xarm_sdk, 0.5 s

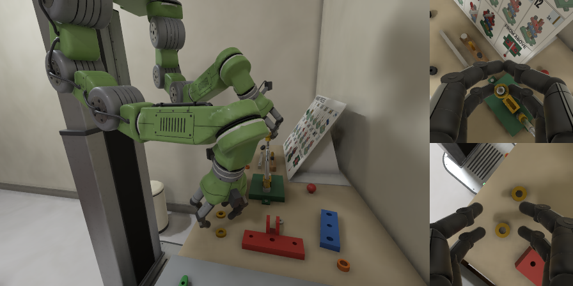R 380 -211 50, -29 33 -90, 75 66 0, 45, tips 18 -30 147, 18 30 147, -18 30 147, -18 -31 146. L 492 67 185, 38 48 -79, 78 -62 0, 0, tips 19 8 144, 18 -5 143, -18 -14 146, -18 16 146. Base. Camera 513 -601 345, -30 91 -28, 95 29 -6
right.set_servo_cartesian([379.9, -211.0, 50.0, -179.8, -26.2, 131.2])
right.set_gripper_position(301)
right.move_thumb(18.4, -30.4, 146.9)
right.move_index(18.4, 30.2, 146.7)
right.move_middle(-18.4, 30.4, 146.8)
right.move_ring(-18.4, -30.5, 146.5)
left.set_servo_cartesian([491.7, 67.5, 184.7, 179.9, -37.9, 51.4])
left.set_gripper_position(0)
left.move_thumb(18.6, 8.4, 143.6)
left.move_index(18.4, -4.6, 142.5)
left.move_middle(-18.4, -14.2, 146.2)
left.move_ring(-18.4, 15.6, 146.1)
base.move(0.0, 0.0, 0.0)

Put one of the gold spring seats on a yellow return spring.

right.set_servo_cartesian([379.8, -210.9, 50.0, -179.8, -26.2, 131.2])
right.move_thumb(18.4, -30.2, 146.9)
right.move_middle(-18.4, 30.9, 146.7)
right.move_ring(-18.4, -30.9, 146.4)
left.set_servo_cartesian([490.9, 67.1, 150.2, 179.9, -38.0, 51.4])
left.move_thumb(18.6, 6.2, 142.8)
left.move_index(18.4, -1.5, 141.3)
left.move_middle(-18.4, -0.3, 140.6)
left.move_ring(-18.4, 2.0, 141.3)
